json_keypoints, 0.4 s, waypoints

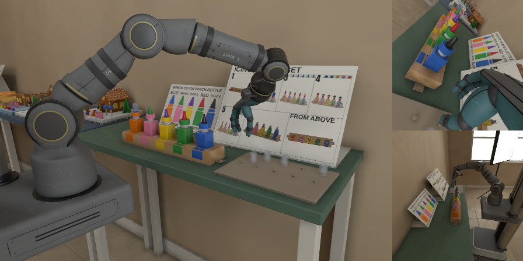R 510 -146 98, -1 0 -100, 23 97 0, 39, tips 13 13 104, 20 65 105, 5 65 105. Base. Camera -98 -661 329, 62 74 -28, 76 -65 -4
{"arm": {"points": [511.5, -146.4, 217.9, 503.6, -175.1, 97.9, 517.3, -117.4, 97.9], "thumb": [12.9, 13.2, 104.2], "index": [20.4, 65.1, 104.9], "middle": [4.9, 65.1, 104.7]}, "base": [0.0, 0.0, 0.000]}

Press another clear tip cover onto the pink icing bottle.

{"arm": {"points": [520.5, -180.7, 173.0, 514.5, -209.8, 53.0, 526.3, -151.5, 53.1], "thumb": [13.0, 13.1, 104.2], "middle": [4.8, 64.4, 104.6]}, "base": [0.4, -0.7, 0.000]}
